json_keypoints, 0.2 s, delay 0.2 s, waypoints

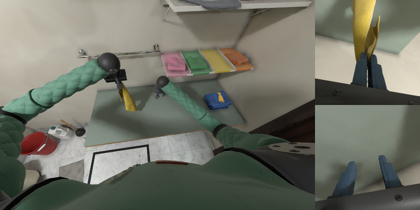R 719 -126 914, 31 0 -95, 33 94 11, 40. L 660 155 1139, 40 10 -91, -10 99 6, 4. Base. Head -9 54. Camera 135 -10 1602, 57 -9 -82, -15 -99 0
{"right": {"points": [681.5, -125.8, 1028.0, 708.8, -153.8, 910.6, 728.5, -97.5, 917.1]}, "left": {"points": [611.9, 143.5, 1247.9, 658.5, 167.3, 1139.3, 660.9, 143.1, 1137.8]}, "base": [0.0, 0.0, 0.000], "head": [-0.151, 0.950]}

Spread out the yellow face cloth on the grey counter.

{"right": {"points": [681.0, -127.1, 1028.1, 708.6, -154.2, 910.6, 728.3, -98.0, 917.6]}, "left": {"points": [614.0, 142.6, 1249.8, 655.8, 166.0, 1139.1, 661.8, 143.1, 1139.1]}, "base": [-0.1, 0.0, 0.000], "head": [-0.152, 0.947]}
